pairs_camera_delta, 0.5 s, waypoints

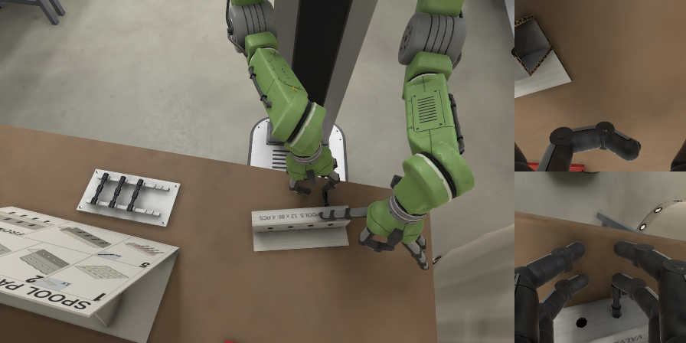R 135 25 730, 27 42 87, 96 -17 -21, 26, tips 19 -21 147, 18 21 147, -18 20 147, -18 -20 146. L 239 152 655, -8 59 81, 95 29 -11, 126, tips 18 99 131, 18 -111 120, -18 22 97, -18 103 128. Base. Camera 692, -1 -45 -89

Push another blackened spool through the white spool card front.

R: position x=-2 y=+20 z=-9 rotation rx=+0.2 ry=-0.1 rz=+0.0 grip=+1 thumb thumb_x=+0 thumb_y=+0 thumb_z=+0 index index_x=+0 index_y=+0 index_z=+0 middle middle_x=+0 middle_y=+1 middle_z=+0 ring ring_x=+0 ring_y=-1 ring_z=+0 | L: position x=+2 y=+3 z=+7 rotation rx=-0.8 ry=+2.4 rz=-0.7 thumb thumb_x=+0 thumb_y=+0 thumb_z=+0 index index_x=+0 index_y=+16 index_z=+16 middle middle_x=+0 middle_y=+0 middle_z=+0 | base forward=+0 left=+0 turn_left=+0.0
